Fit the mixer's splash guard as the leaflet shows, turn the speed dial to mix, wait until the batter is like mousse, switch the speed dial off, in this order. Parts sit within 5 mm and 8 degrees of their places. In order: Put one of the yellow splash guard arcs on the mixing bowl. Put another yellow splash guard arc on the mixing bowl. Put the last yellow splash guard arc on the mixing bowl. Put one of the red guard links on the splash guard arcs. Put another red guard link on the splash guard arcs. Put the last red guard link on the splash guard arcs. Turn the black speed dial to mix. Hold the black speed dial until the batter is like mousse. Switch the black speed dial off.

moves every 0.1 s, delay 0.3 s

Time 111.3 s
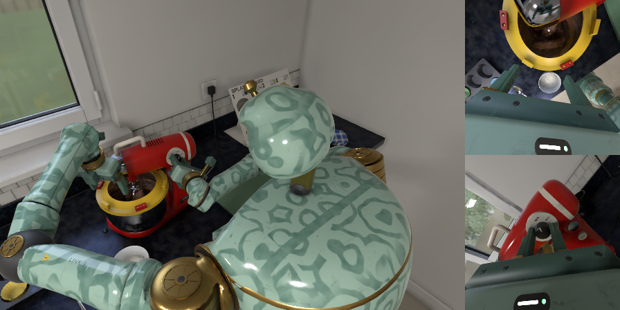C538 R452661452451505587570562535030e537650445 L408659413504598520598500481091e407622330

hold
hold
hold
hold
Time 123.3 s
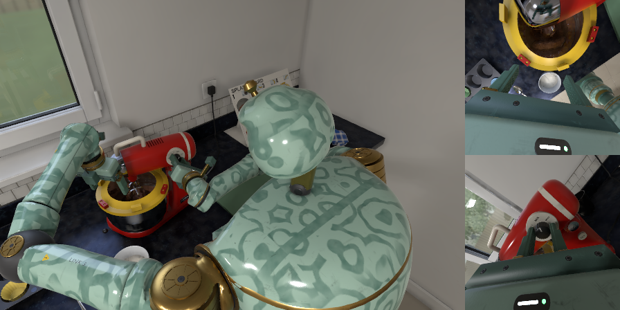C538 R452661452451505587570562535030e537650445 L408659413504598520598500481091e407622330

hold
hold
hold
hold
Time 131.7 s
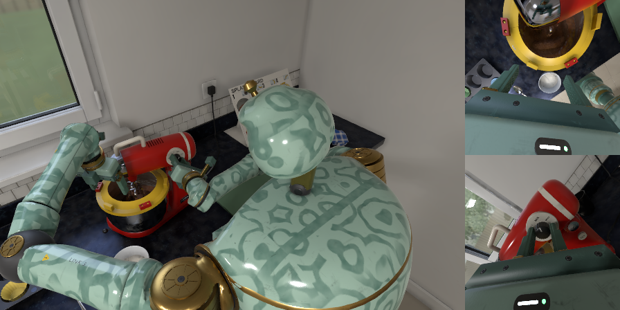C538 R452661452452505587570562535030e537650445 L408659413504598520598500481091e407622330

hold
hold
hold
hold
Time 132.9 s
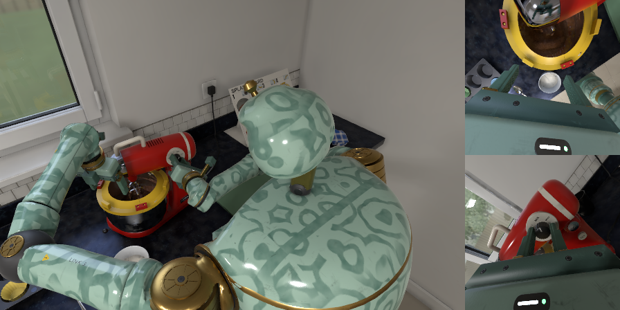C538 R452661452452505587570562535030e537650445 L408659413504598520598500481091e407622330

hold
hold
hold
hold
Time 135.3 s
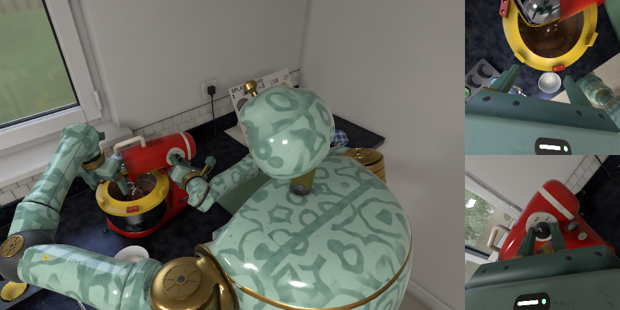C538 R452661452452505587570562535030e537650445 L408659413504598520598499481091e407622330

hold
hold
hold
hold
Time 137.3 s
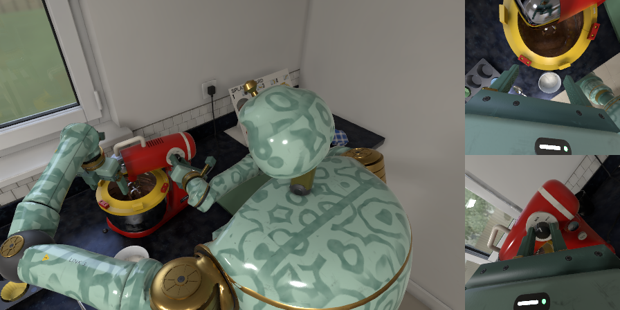C538 R452661452452505587570562535030e537650445 L408659413504598520598499481091e407622330

hold
hold
hold
hold
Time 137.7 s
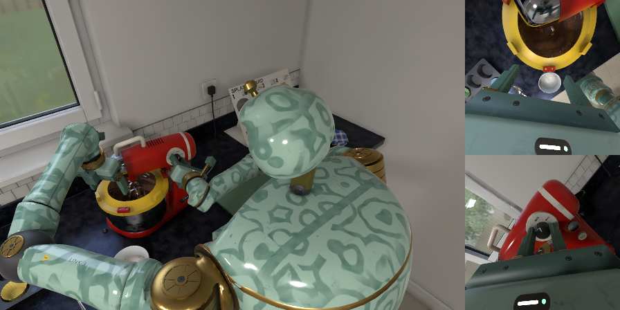C538 R452661452452505587570562535030e537650445 L408659413504598520598500481091e407622330

hold
hold
hold
hold
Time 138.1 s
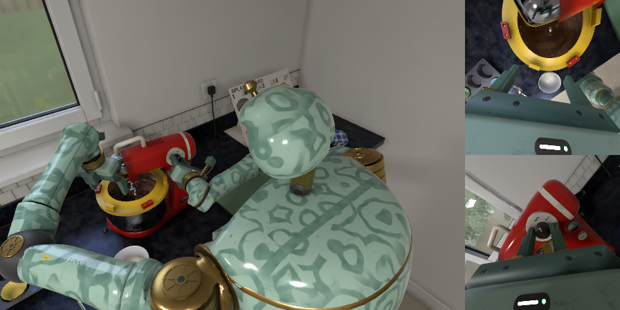C538 R452661452452505587570562535030e537650445 L408659413504598520598500481091e407622330

hold
hold
hold
hold
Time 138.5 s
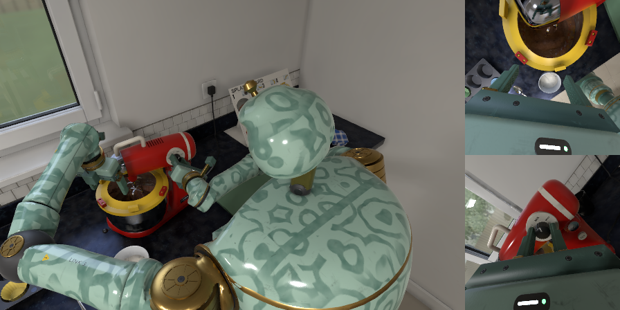C538 R452661452452505587570562535030e537650445 L408659413504598520598500481091e407622330

hold
hold
hold
hold
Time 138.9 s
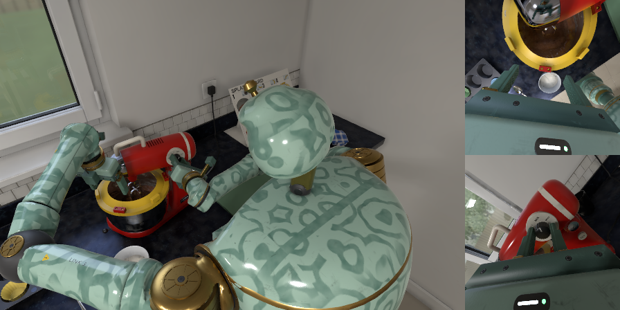C538 R452661452452505587570562535030e537650445 L408659413504598520598500481091e407622330

hold
hold
hold
hold
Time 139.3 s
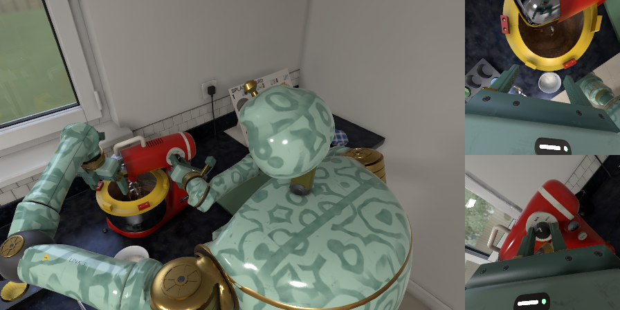C538 R452661452452505587570562535030e537650445 L408659413504598520598499481091e407622330

hold
hold
hold
hold
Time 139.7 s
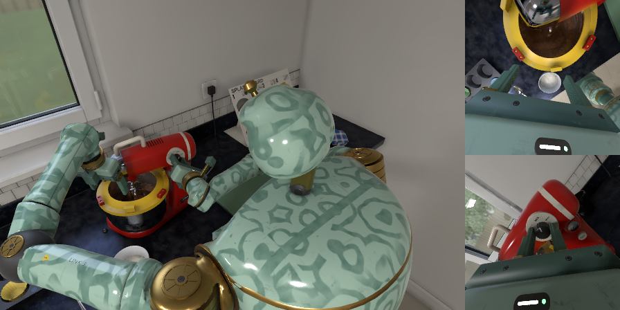C538 R452661452452505587570562535030e537650445 L408659413504598520598500481091e407622330

hold
hold
hold
hold
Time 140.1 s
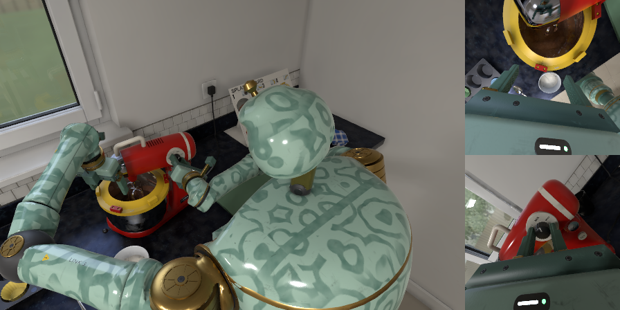C538 R452661452452505587570562535030e537650445 L408659413504598520598499481091e407622330

hold
hold
hold
hold
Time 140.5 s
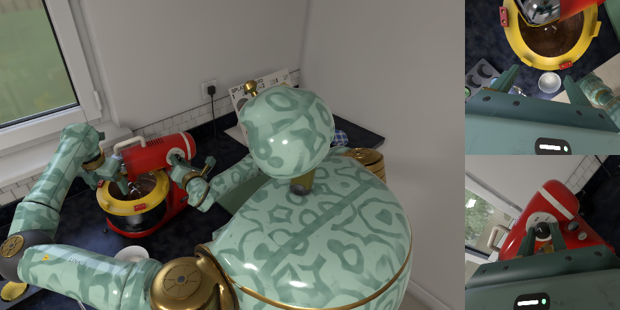C538 R452661452452505587570562535030e537650445 L408659413504598520598500481091e407622330

hold
hold
hold
hold
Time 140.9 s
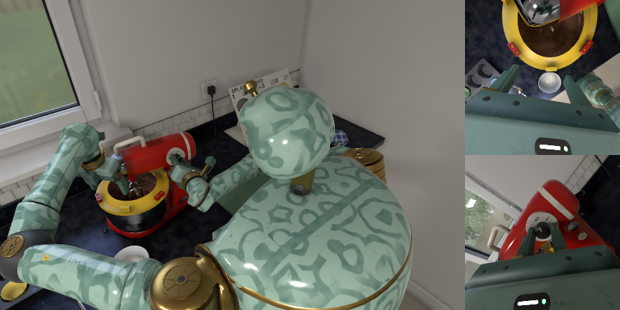C538 R452661452452505587570562535030e537650445 L408659413504598520598499481091e407622330

hold
hold
hold
hold
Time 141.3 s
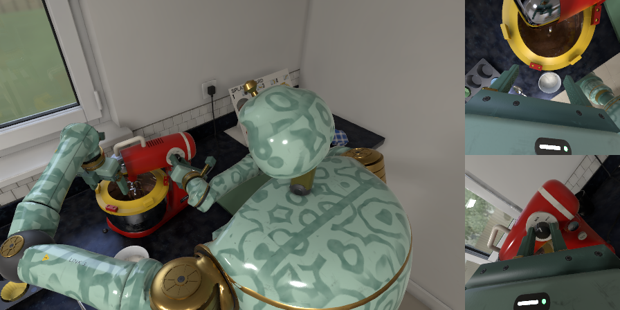C538 R452661452452505587570562535030e537650445 L408659413504598520598499481091e407622330

hold
hold
hold
hold
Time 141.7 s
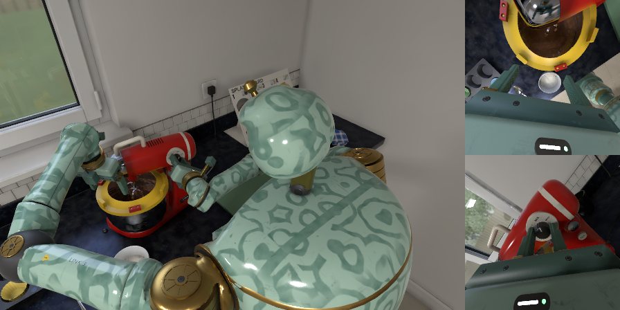C538 R452661452452505587570562535030e537650445 L408659413504598520598500481091e407622330

hold
hold
hold
hold
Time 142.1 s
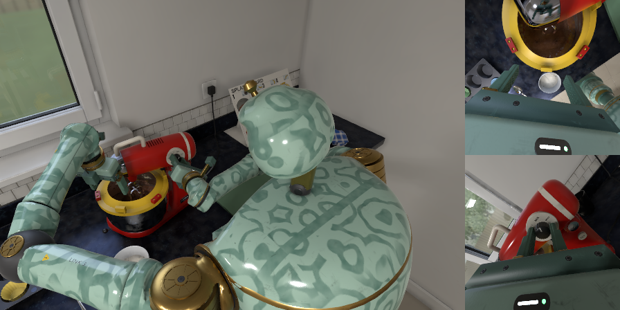C538 R452661452452505587570562535030e537650445 L408659413504598520598499481091e407622330

hold
hold
hold
hold
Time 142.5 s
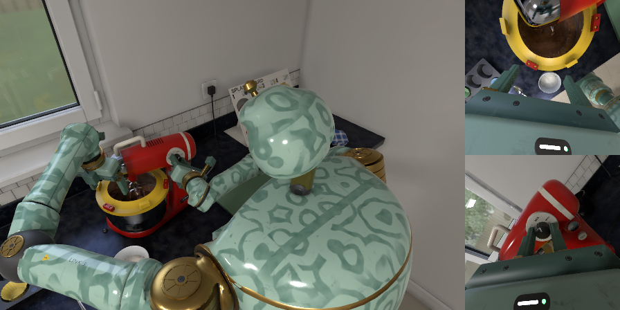C538 R452661452452505587570562535030e537650445 L408659413504598520598500481091e407622330

hold
hold
hold
hold
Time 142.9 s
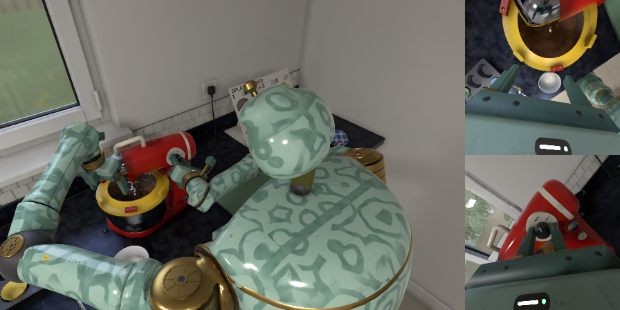C538 R452661452452505587570562535030e537650445 L408659413504598520598500481091e407622330

hold
hold
hold
hold
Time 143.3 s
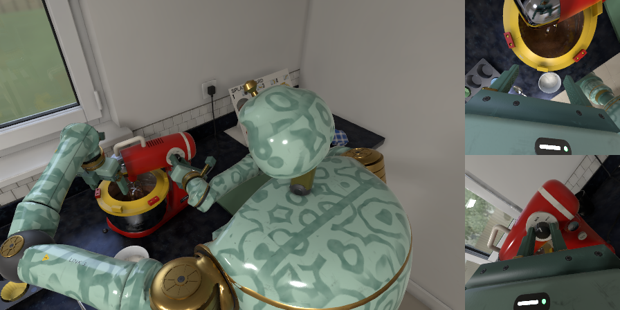C538 R452661452452505587570562535030e537650445 L408659413504598520598500481091e407622330

hold
hold
hold
hold
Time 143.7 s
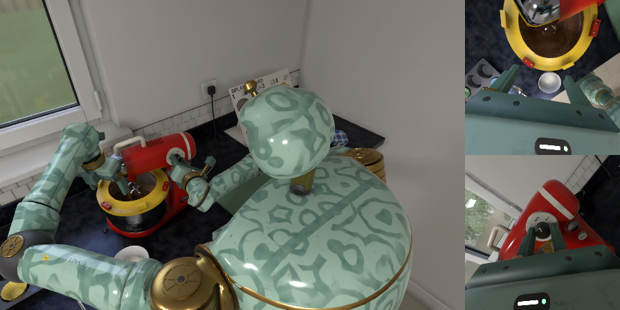C538 R452661452452505587570562535030e537650445 L408659413504598520598500481091e407622330

hold
hold
hold
hold
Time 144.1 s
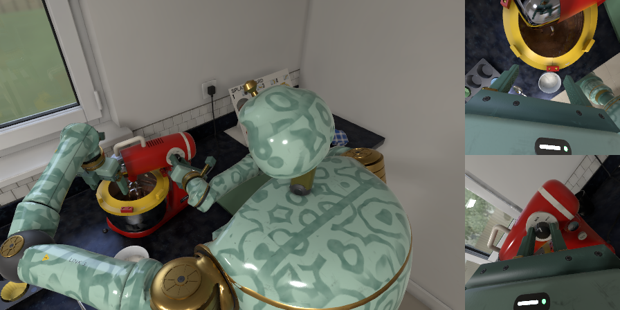C538 R452661452452505587570562535030e537650445 L408659413504598520598500481091e407622330

hold
hold
hold
hold
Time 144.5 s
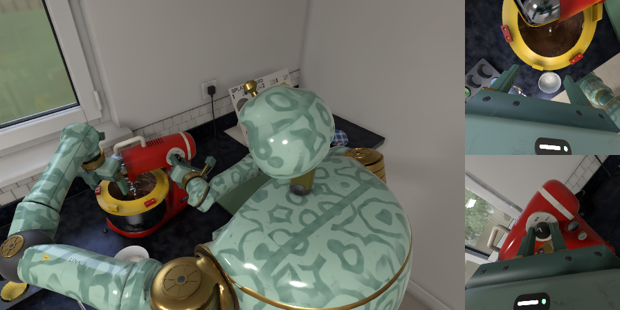C538 R452661452452505587570562535030e537650445 L408659413504598520598500481091e407622330

hold
hold
hold
hold
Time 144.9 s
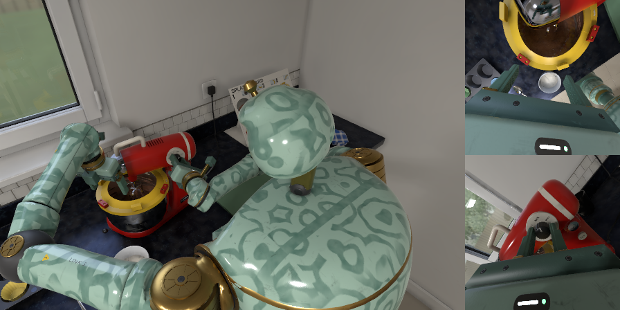C538 R452661452452505587570562535030e537650445 L408659413504598520598500481091e407622330

hold
hold
hold
hold
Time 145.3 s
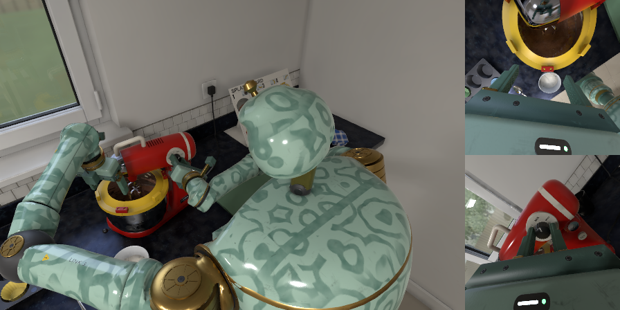C538 R452661452452505587570562535030e537650445 L408659413504598520598500481091e407622330

hold
hold
hold
hold
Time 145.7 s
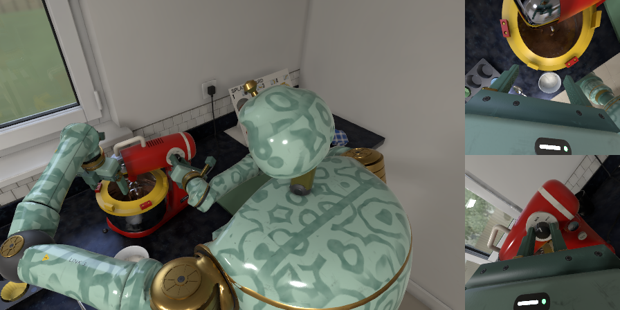C538 R452661452452505587570562535030e537650445 L408659413504598520598500481091e407622330

hold
hold
hold
hold
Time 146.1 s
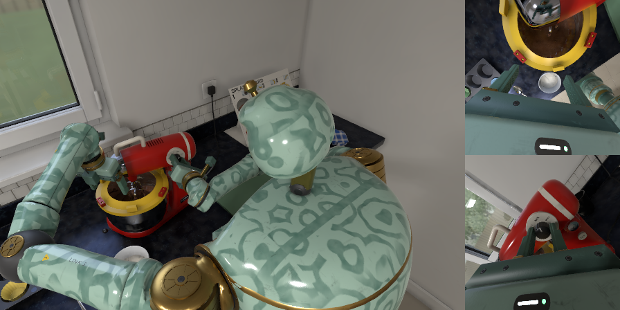C538 R452661452452505587570562535030e537650445 L408659413504598520598499481091e407622330

hold
hold
hold
hold
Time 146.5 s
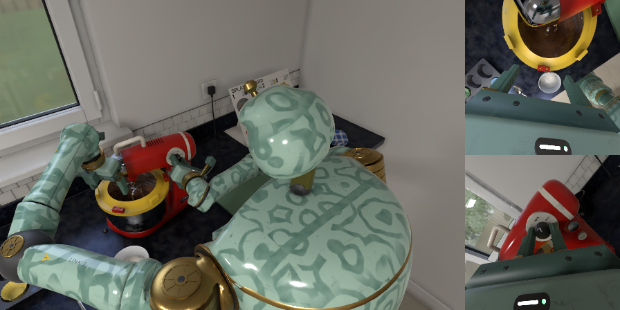C538 R452661452452505587570562535030e537650445 L408659413504598520598500481091e407622330

hold
hold
hold
hold
